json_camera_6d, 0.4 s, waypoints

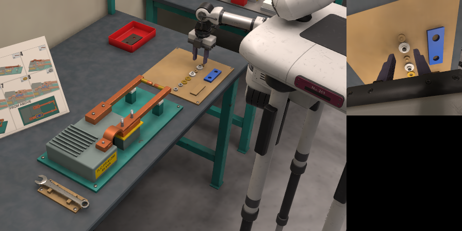R 116 -245 2101, -5 77 63, 84 37 -39, 40. Base. Camera 2044, 5 -77 -63
{"arm": {"position": [0.116, -0.245, 2.101], "rotation": [0.535, -0.512, 0.672, 0.843, 0.372, -0.388], "gripper": 0.040}, "base": [0.000, 0.000, 0.000]}

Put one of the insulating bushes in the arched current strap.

{"arm": {"position": [0.118, -0.216, 2.128], "rotation": [0.536, -0.517, 0.667, 0.843, 0.374, -0.387], "gripper": 0.040}, "base": [0.000, 0.000, 0.000]}
